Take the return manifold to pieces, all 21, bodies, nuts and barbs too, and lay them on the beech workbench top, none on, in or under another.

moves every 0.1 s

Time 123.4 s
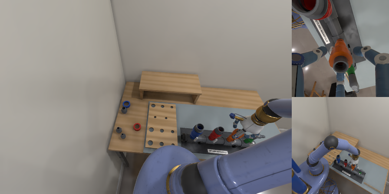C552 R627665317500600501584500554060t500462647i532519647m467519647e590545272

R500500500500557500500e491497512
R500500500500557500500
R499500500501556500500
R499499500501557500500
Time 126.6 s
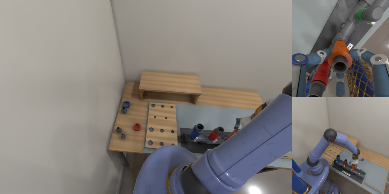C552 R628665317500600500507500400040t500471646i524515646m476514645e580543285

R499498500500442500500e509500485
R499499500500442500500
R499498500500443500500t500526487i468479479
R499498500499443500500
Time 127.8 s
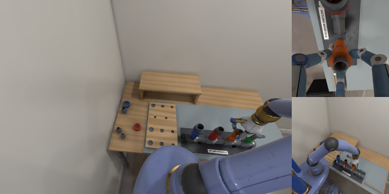C552 R628664317500600500555500583040t500472645i524515646m476514646e592546269

R499498500499443500500
R499498500499443500500e512506484
R499499500500442500500
R499499499500442500500
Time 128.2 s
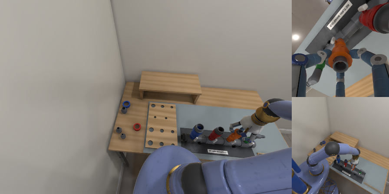C552 R627665317500600500476500597040t500472645i524515646m476514646e597549263

R499498500500443499500
R499498500499443499500e512511483
R499498500499443499500
R499498500499443500500
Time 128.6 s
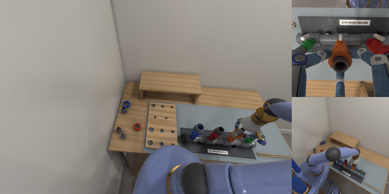C552 R627664317500600500412500548040t500472645i524514646m476514645e602553256

R499498500500443500500t500526488i470478480
R500498500500443499500
R500499500500443499500e512516484
R500498500499442499500
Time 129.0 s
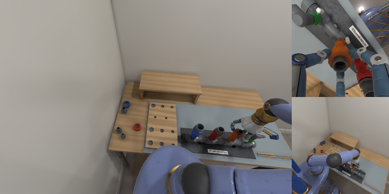C552 R628664317500600500402500479040t500471646i524514646m476514645e607559250

R500498500499442499500
R500499500500443499500e511517486
R500498500500447500500t500520491i476483486m524487487
R500498500500466500500t500507498i491494497m509495497
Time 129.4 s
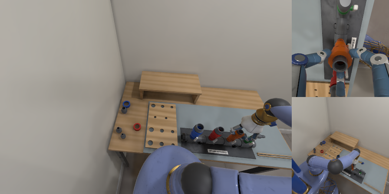C552 R627664317500600500454500411040t500471646i525514646m476514645e612566245

Rt500499500i500501500m499500500
R500499500500498500500t500499500i501500500m499500500
Rt500499500i501500500m499501500
Rt500498500i501500500m499501500
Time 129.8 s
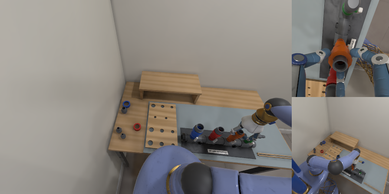C552 R628664317500600500459500409045t500469646i527515646m474515646e612567245

Rt500494500i505503500m495503500
Rt500493500i507504500m493504500
Rt500496500i505503500
Rt500498500
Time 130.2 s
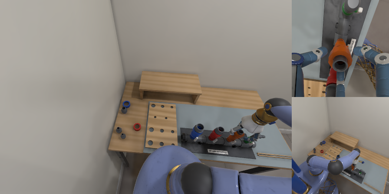C552 R628664317500600500459500409059t500463646i532519646m468519646e612567245

R499500500500504500500
R499500500500523500500
R500500500501543500500e493487507
R500499500501554500500
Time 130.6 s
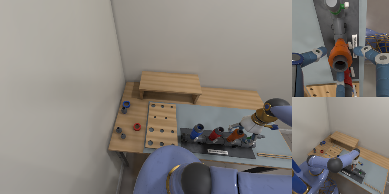C552 R627664317500600500432500426060t500462646i533519646m467519646e611564246

R500499500500557500500
R500499500500558500500e488484513
R500499500501556501500
R500500500501557501500
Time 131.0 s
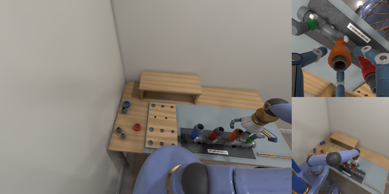C552 R627664317500600500400500510060t500462646i533519646m467519646e606558251

R500500500500557501500
R500500501500557500500
R500499500500556500500e488488514
R500499500501556500500
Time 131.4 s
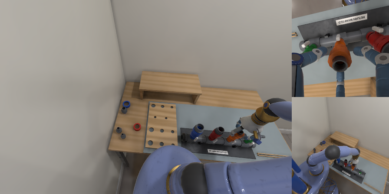C552 R628664317500600500439500579060t500462646i533519646m467519646e600552258

R500499500501557501500
R500500500500557501500
R500500500500557501500e489492514
R500500500501557500500
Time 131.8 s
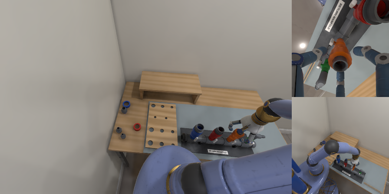C552 R628664317500600500518500598060t500462646i533519646m467519646e595548265

R499500499501557500500
R500499500500556500500e490494513
R500499500500556501500
R500500500500557501500
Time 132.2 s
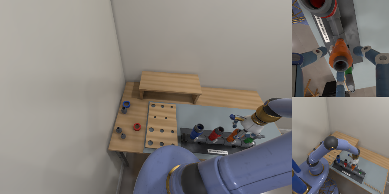C552 R628664317500600500579500562060t500462646i533519646m467519646e591545270

R500500500501556500500
R500500500501557500500
R499500500500557500500e491497511
R500499500500556500500
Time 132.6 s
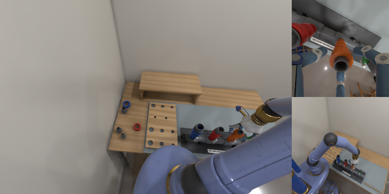C552 R627664317500600500597500474060t500462646i533519646m467519646e587544276

R500499500500556500500
R500500500501556500500
R500500500501557500500
R500500499500557500500
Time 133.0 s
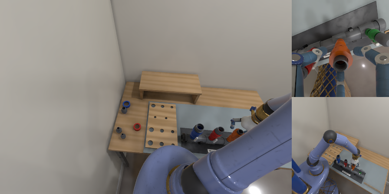C552 R628664317500600501555500417060t500462646i533519646m467519646e583543281

R500500500500556500500e493500510
R500500500500557500500
R500500500500557500500
R499500500500557500500
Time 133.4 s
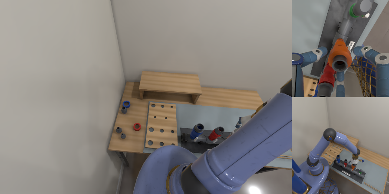C552 R628664317500600500467500406060t500462646i533519646m467519646e580543286

R499500500501553500500
R500500500501533500500
R500499500500513500500
hold
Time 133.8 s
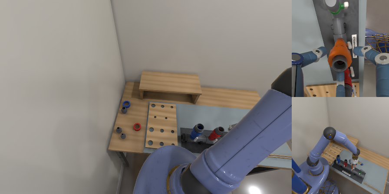C552 R628664317500600500432501427060t500462646i533519646m467519646e577543289

Rt500502500i498499500m502499500
R500500500t500507500i493496500m506496500
Rt500511500i490494500m510494500
Rt500511500i491495500m509494500
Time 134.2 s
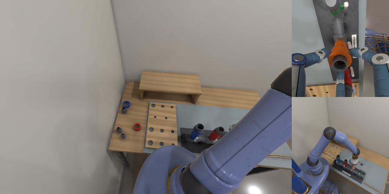C552 R628664317500600500432500427045t500469647i526515647m473515646e577543289

Rt500502499i496498498m504498499
Rt500512495i484491492m514492493
Rt500522489i472483483m526485485
Rt500527487i468481480m530483481
hold
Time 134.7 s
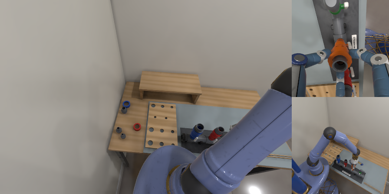C552 R628664317500600500432500427040t500471645i524514645m476514645e577543289

hold
R499499500500477500500e505499492
R499499500499454500500i470481481
R500499500499443500500
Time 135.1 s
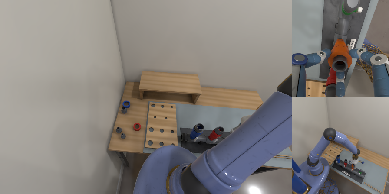C552 R627664317500600500468500405040t500471645i524514645m477514645e579543287

R499499500500442500500
R499498500500443500500
R499498500500443500500e510500486
R499499500499443500500
